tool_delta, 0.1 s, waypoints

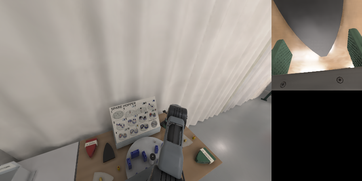R 337 798 597, 0 100 0, 85 0 53, 94. Base. Camera 1643, 0 54 84, 100 0 0

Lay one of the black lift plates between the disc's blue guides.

R503502515500500495500 B500500500
